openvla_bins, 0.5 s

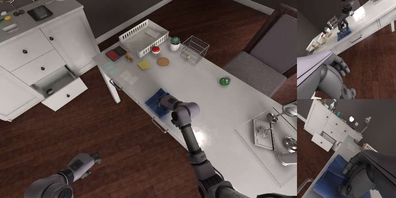R 88 52 822, -14 32 94, -67 -73 15, 26, tips 15 26 124, 22 68 125, 5 68 125, -11 40 66, -27 37 59. L -259 315 622, 0 47 88, -54 74 -39, 40, tips 15 -19 124, 23 -74 125, 5 -74 126, -11 -40 66, -27 -38 59. Base. Head -20 62. Camera 1544, 0 -47 -88

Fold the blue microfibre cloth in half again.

125 125 130 121 134 125 110 129 121 128 128 133 128 128 134 128 128 128 128 128 128 128 128 128 128 128 128 128 108 128 128 128 128 128 128 128 128 128 128 128 128 128 128 128 128 128 128 128 128
